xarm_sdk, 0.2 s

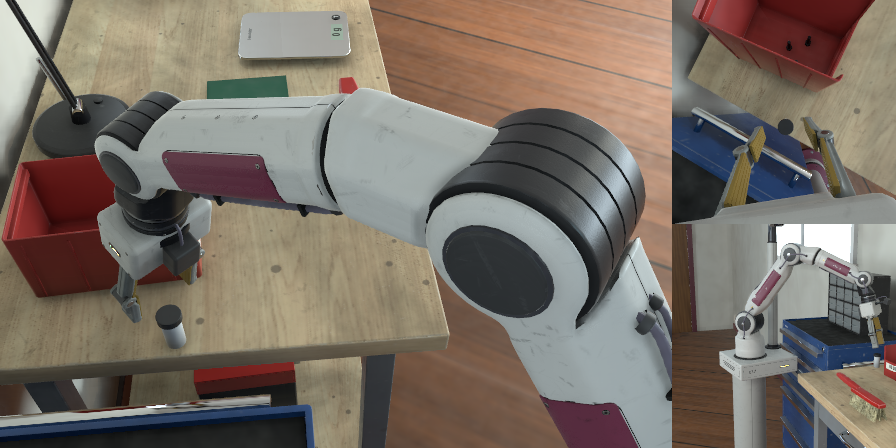R 513 381 113, 24 13 -96, 48 -88 0, 67. Camera -24 323 758, 65 -20 -73, -29 -96 0
arm.set_servo_cartesian([513.1, 380.7, 113.3, -179.9, -15.7, 28.7])
arm.set_gripper_position(394)

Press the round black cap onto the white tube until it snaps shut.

arm.set_servo_cartesian([508.6, 377.8, 139.8, -180.1, -18.0, 28.8])
arm.set_gripper_position(412)
